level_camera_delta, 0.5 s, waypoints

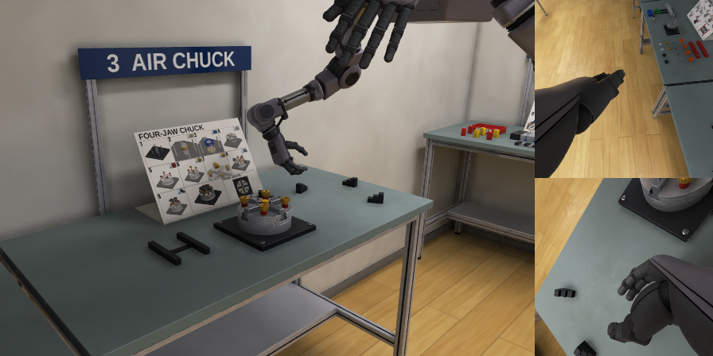R 128 417 1529, 81 44 39, -12 77 -62, 43, tips 14 17 125, 23 76 125, 5 76 125, -11 40 66, -27 38 59. L 141 8 720, -16 87 47, 48 -35 80, 29, tips 55 -104 74, 30 -143 97, 5 -154 102, -20 -144 98, -44 -119 89. Base. Camera 1410, 0 30 95, 100 -1 0

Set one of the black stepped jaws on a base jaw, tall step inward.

R507532539446441509501t500500500i501500500r500500499l500500500 L500500500500500500499t500500500i500500501m500500500r500500500l500497496 B500500500
